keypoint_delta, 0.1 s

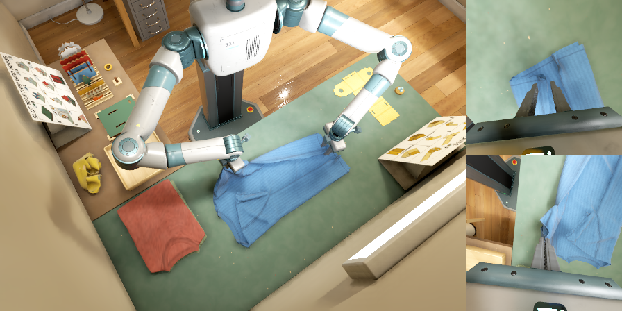R -12 1267 437, -6 99 8, 58 10 -81, 3. L 452 1390 560, 0 100 0, 26 0 -96, 34. Base. Camera 1452, 1 94 35, 100 -1 0

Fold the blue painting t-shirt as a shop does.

R500500500503500497497499504 L501507496501500501497500500 B500500500
